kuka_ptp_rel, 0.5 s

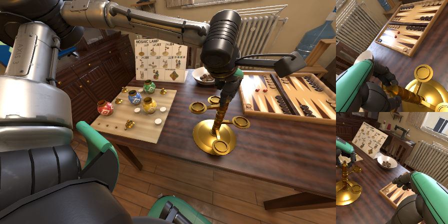R joints 82 64 -39 96 112 -80 -3, 512 -228 346, -10 37 -92, 73 66 19, 96, tips 15 -12 123, 21 106 124, 4 106 125, -13 107 122, -28 104 102. L joints 141 44 -118 126 78 -64 77, 476 82 218, -1 1 -100, -99 13 1, 18, tips 16 -29 124, 23 -63 125, 6 -62 125, -10 -41 57, -21 -40 52. Torso joints 190. Base. Head 35 37. Camera 153 51 476, 52 46 -72, 57 -81 -11

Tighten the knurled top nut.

L: PTP_REL {A1 -13.43, A2 8.67, A3 10.08, A4 -10.47, A5 29.58, A6 10.71, A7 -75.70}
L: GRIP(3.5)
L: SET_ring({ring_x -0.9, ring_y -0.7, ring_z -0.7})
L: SET_little({little_x -0.3, little_y -0.8, little_z -1.0})
